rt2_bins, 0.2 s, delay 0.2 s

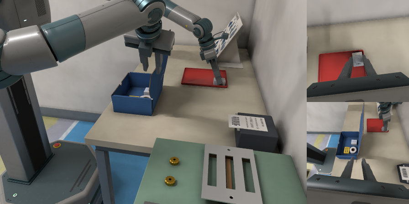R 643 -179 1010, -8 57 -82, 99 -6 -14, 31. L 881 216 811, 39 2 -92, 5 -100 0, 37. Base. Camera 806 -909 1313, -19 85 -50, 98 21 -1

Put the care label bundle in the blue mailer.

0 128 128 128 128 128 128 193 124 129 141 128 128 128 191 128 128 128
